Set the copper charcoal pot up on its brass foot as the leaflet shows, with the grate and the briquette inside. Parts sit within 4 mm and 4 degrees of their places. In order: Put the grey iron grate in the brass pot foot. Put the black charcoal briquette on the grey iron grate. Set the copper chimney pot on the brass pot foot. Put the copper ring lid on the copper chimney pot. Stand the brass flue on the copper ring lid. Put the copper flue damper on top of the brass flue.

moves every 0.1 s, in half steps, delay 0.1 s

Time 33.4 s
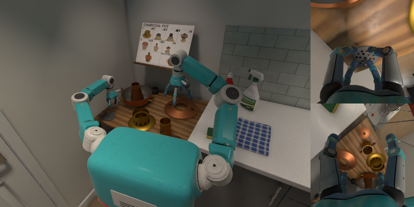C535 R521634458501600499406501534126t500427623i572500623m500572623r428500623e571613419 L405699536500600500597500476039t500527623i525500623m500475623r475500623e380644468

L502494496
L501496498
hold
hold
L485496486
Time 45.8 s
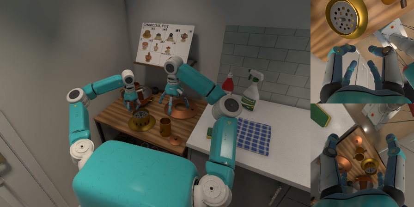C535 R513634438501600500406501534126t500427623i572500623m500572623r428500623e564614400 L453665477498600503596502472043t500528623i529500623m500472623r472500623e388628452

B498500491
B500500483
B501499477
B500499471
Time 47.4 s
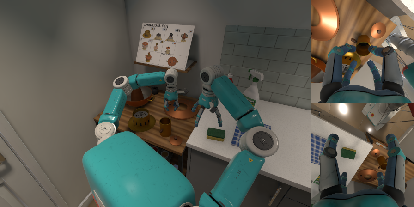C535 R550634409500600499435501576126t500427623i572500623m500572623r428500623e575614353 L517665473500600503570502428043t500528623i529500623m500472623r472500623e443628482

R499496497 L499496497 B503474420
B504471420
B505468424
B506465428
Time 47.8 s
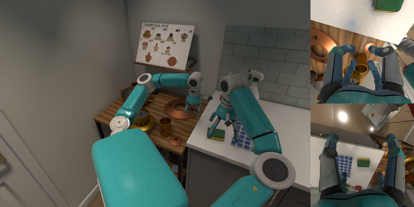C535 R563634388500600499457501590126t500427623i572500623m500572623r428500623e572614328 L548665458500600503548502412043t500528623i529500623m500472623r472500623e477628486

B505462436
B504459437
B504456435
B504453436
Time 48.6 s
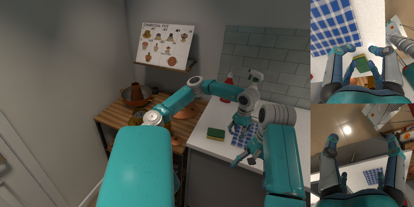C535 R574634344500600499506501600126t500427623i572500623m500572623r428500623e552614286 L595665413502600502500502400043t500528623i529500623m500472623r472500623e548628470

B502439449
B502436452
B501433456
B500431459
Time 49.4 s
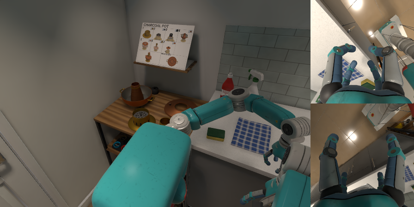C535 R570634309499600499543501590126t500427623i572500623m500572623r428500623e527614263 L615665365503600502462503407043t500528623i529500623m500472623r472500623e594628435

B498420483
B497419489
B497417494
B497416492
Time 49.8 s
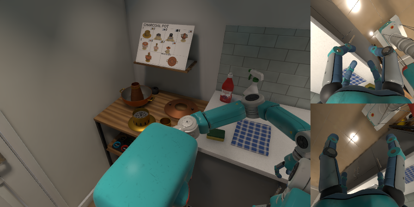C535 R568634301499600500550501586126t500427623i572500623m500572623r428500623e519614259 L618666353503600502455503411043t500528623i529500623m500472623r472500623e604628422

B496417479
B496418473
hold
B494418475
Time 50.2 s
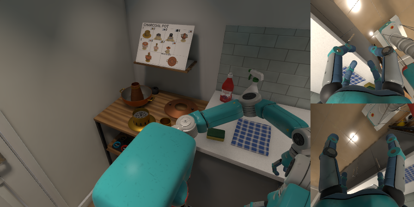C535 R567634302499600499550501586126t500427623i572500623m500572623r428500623e519614260 L616665354503600501455502411043t500528623i529500623m500472623r472500623e602628424

B485416495
B470417491
B458420478
B450421475
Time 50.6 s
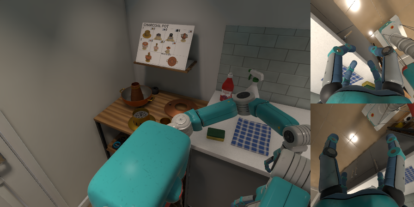C535 R559634308499600499550501587126t500427623i572500623m500572623r428500623e513614263 L608666360502600501455502410043t500528623i529500623m500472623r472500623e596628428

B444422475
B439423475
B438425475
B441426475
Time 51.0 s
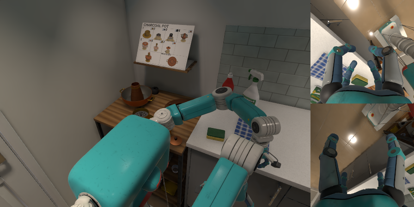C535 R537634320499600500550501587126t500427623i572500623m500572623r428500623e492614275 L586665372503600501455502411043t500528623i529500623m500472623r472500623e575628440

B446427475
B454427475
B464428475
B476428475
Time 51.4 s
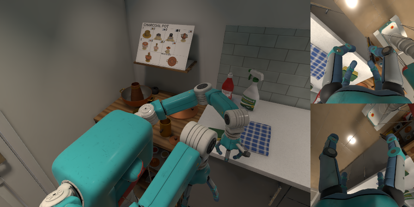C535 R518634331500600499550501587126t500427623i572500623m500572623r428500623e472614287 L567665383503600501455503411043t500528623i529500623m500472623r472500623e555628451

B489428476
B498428481
B501428494
R499498497 L498496499 B503427527
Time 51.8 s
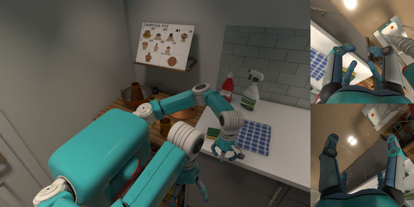C535 R511634328499600499555501584126t500427623i572500623m500572623r428500623e463614289 L563665378503600501450502413043t500528623i529500623m500472623r472500623e552628450

R499496511 B502426552
L499494517 B498431532
B498434525
B500435539
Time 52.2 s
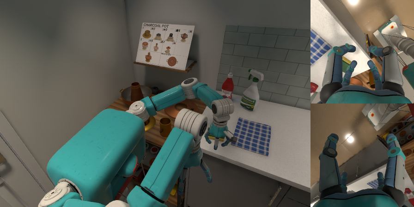C535 R517634342500600499540501592126t500427623i572500623m500572623r428500623e474614294 L560665399503600501465502406043t500528623i529500623m500472623r472500623e540628466

R505500504 B500435559
R498496508 L498496508 B498437578
L494494508 B495441574
B492447554
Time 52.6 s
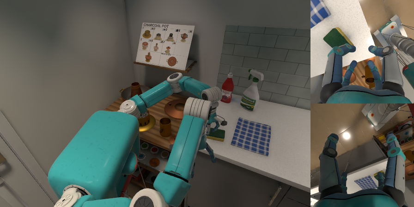C535 R524634361500600499519501598126t500427623i572500623m500572623r428500623e491614303 L554665427502600502487502401043t500528623i529500623m500472623r472500623e521628484

B492450556
B493452558
B494456554
B494459551
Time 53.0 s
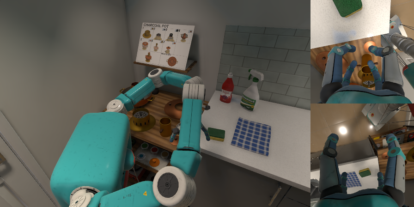C535 R524634381500600499497501600126t500427623i572500623m500572623r428500623e505614318 L538665452502600502509502400043t500528623i529500623m500472623r472500623e493628502

B495461554
B496464547
B497467539
B497469539
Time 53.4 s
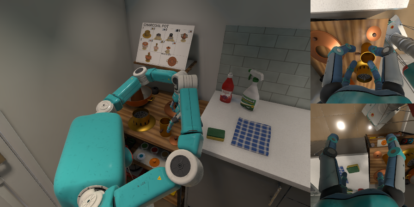C535 R522634396500600499480501598126t500427623i572500623m500572623r428500623e514614332 L524665468501600503525502403043t500528623i529500623m500472623r472500623e469628510

L501498503 B497470534
R496496503 B498472522
B499473512
L500496496
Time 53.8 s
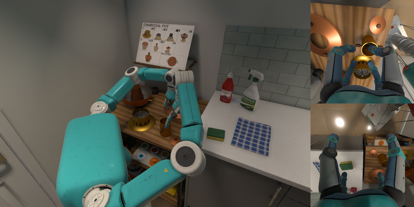C535 R520634404500600499472501596126t500427623i572500623m500572623r428500623e517614340 L515665476501600503534502406043t500528623i529500623m500472623r472500623e456628513

hold
R496496498
hold
hold
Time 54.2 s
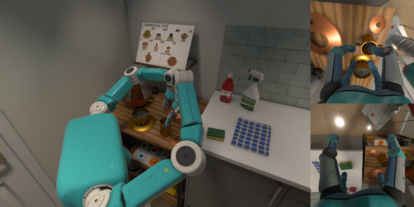C535 R519634404500600499471501596126t500427623i572500623m500572623r428500623e518614340 L515665476501600503534503406043t500528623i529500623m500472623r472500623e454628513

hold
L498496499
hold
hold
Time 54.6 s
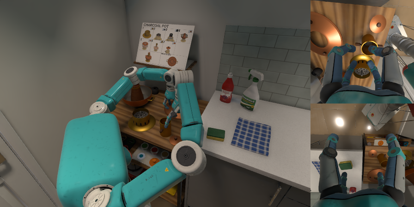C535 R519634404500600499471501596126t500427623i572500623m500572623r428500623e518614341 L514665476501600503535502406043t500528623i529500623m500472623r472500623e454628513

hold
L497512525503502499500t500505500i504500500m500495500r495500500 B500500500
L498530555504506500500t500513500i513500500m500486500r486500500
L498544574505510498500t500521500i521500500m500479500r479500500
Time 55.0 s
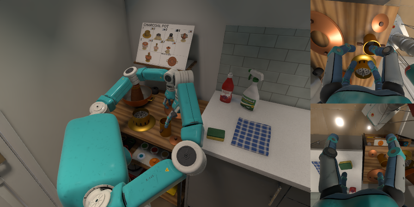C535 R519634404500600499471501596126t500427623i572500623m500572623r428500623e518614341 L514668480501600504534504406048t500531623i531500623m500470623r470500623e453628514

L500550584507512499500t500520500i521500500m500479500r479500500
L496552591512514499500
L494552597512516499500
L491550598513518500500
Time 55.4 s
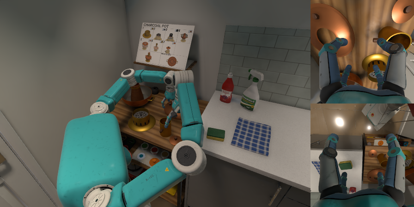C535 R519634405500600499471501596126t500427623i572500623m500572623r428500623e518614341 L514679499502599510525510404091t500553624i552500623m500448623r448500624e447634519

L490550599513518500500
L490548599513518500500
L489546601515518501500
L488540600515518501500
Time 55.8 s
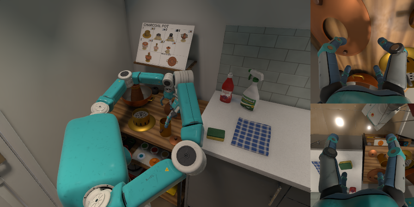C535 R519634405500600499471501596126t500427623i572500623m500572623r428500623e518614341 L512690521504598519511519402093t500554624i554500623m500447623r447500623e440638524

L487536598515520501500
L486534600515518501500e476508508
L486536600515518501500e486508507
L487532598514516502500
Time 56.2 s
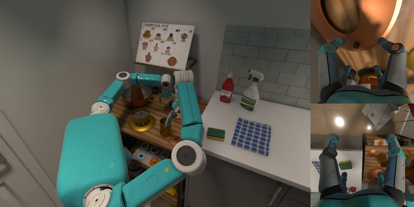C535 R519634405500600499471501596126t500427623i572500623m500572623r428500623e518614341 L510699543506595529498529404094t500554624i554500623m500447623r447500623e435641526

L486528595512514503500
L483522592510512502500
L480514588509510500500
L475508590508508502500
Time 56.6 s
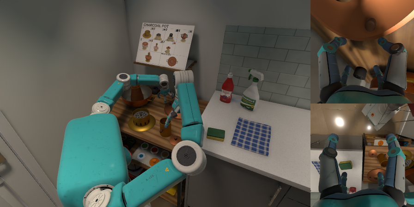C535 R519634405500600499471501596126t500427623i572500623m500572623r428500623e518614341 L507705564507593536487537408094t500554624i554500623m500447623r447500623e433644527

L469504594506506501500
L463498587504504500500
L459490580
L459486567
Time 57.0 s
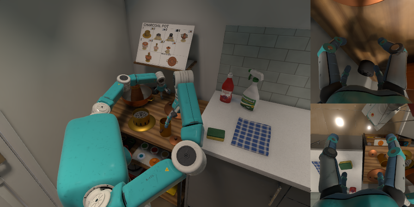C535 R519634405500600499471501596126t500427623i572500623m500572623r428500623e518614341 L500706583508592539483540410094t500554624i554500623m500447623r447500623e433647527

L459486558
L460488552
L461490550
L463494545
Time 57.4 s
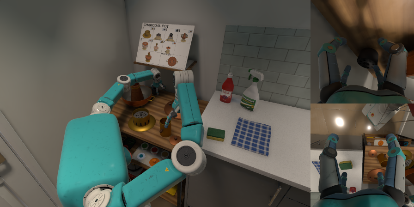C535 R519634405500600499471501596126t500427623i572500623m500572623r428500623e518614341 L492704596509592539483540410094t500554624i554500623m500447623r447500623e433648527

L469498536
L481498522
hold
hold
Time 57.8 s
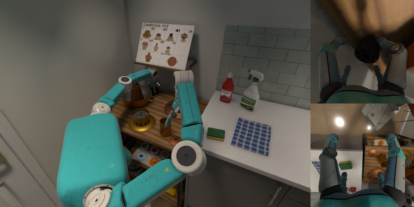C535 R519634405500600499471501596126t500427623i572500623m500572623r428500623e518614341 L486704603509592539483540410094t500554624i554500623m500447623r447500623e435650527

hold
hold
hold
L500494500
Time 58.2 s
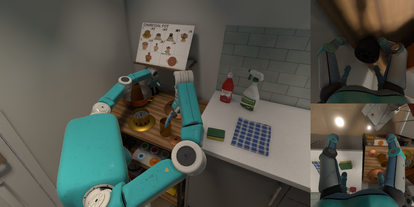C535 R519634405500600499471501596126t500427623i572500623m500572623r428500623e518614341 L487704603508591540483540410094t500554624i554500623m500447623r447500623e435650527

hold
hold
hold
L491508505
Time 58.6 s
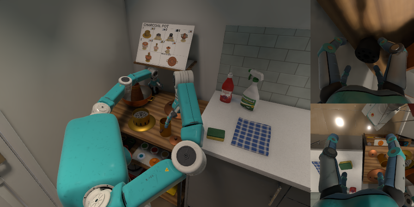C535 R519634405500600499471501596126t500427623i572500623m500572623r428500623e518614341 L487704603508591540483540410094t500554624i554500623m500447623r447500623e435650527

L483520512
L482528514
L486526511
L490520506
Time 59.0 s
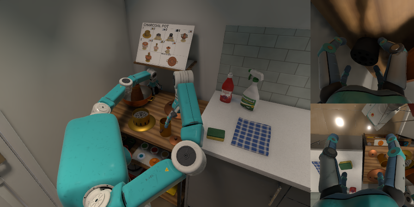C535 R519634405500600499471501596126t500427623i572500623m500572623r428500623e518614341 L484709605508591539483540410094t500554624i554500623m500447623r447500623e436653526

L494514504
L497506501
hold
hold
